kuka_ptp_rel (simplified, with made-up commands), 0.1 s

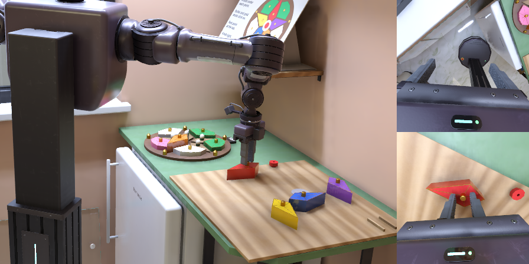R joints 104 91 -126 107 -69 -7 -143, 345 -460 66, 0 0 -100, 92 -39 0, 28. L joints -9 139 43 124 -76 53 154, 358 216 415, 0 0 -100, 0 -100 0, 110. Torso joints 842. Base. Camera -1447 -763 755, 92 24 -32, 27 -96 5

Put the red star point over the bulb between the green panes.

R: PTP_REL {A1 -0.17, A2 -0.28, A3 -0.12, A4 -0.17, A5 0.28, A6 0.08, A7 0.08}
R: GRIP(0.0)
